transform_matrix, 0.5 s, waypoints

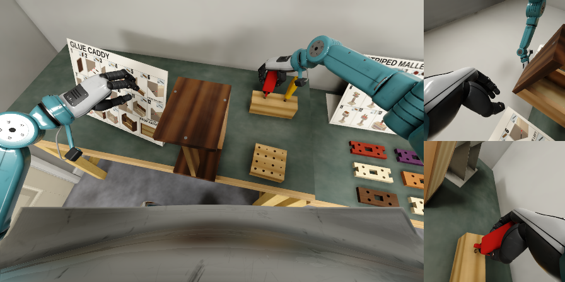R 616 -215 961, 7 1 -100, 66 75 5, 33, tips -3 23 121, 20 67 124, 6 74 126. L 423 207 1125, 63 -42 -65, -32 62 -72, 21, tips 15 -29 124, 21 -64 126, 4 -65 125. Base. Head 0 62. Camera 95 0 1479, 47 0 -88, 0 -100 0
right matrix: -0.748 0.660 0.071 0.616 0.662 0.750 0.006 -0.215 -0.049 0.051 -0.997 0.961; gripper: 0.033; thumb: -0.003 0.023 0.121; index: 0.020 0.067 0.124; middle: 0.006 0.074 0.126
left matrix: -0.704 -0.323 0.632 0.423 -0.662 0.619 -0.422 0.207 -0.255 -0.716 -0.650 1.125; gripper: 0.021; thumb: 0.015 -0.029 0.124; index: 0.021 -0.064 0.126; middle: 0.004 -0.065 0.125
base: 0.000 0.000 0.000
head: 0.000 1.084

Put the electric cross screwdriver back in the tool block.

right matrix: -0.748 0.660 0.074 0.616 0.661 0.750 0.000 -0.215 -0.056 0.049 -0.997 0.961; gripper: 0.037; thumb: -0.003 0.020 0.122; index: 0.019 0.069 0.125; middle: 0.006 0.077 0.126
left thumb: 0.015 -0.028 0.125
